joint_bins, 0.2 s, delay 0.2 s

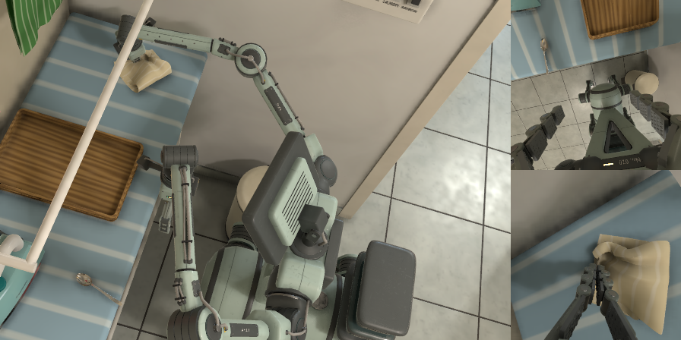R joints -61 141 46 53 -79 84 -44, 683 -506 878, 4 -37 -93, -76 59 -27, 1. L joints 143 24 -100 94 139 -99 70, 407 30 1081, 0 0 -100, 0 -100 0, 116. Torso joints 242. Camera 305 618 2393, -4 -49 -87, -96 -23 18

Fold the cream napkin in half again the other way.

128 129 128 129 128 128 130 0 128 128 128 128 128 128 128 255 128
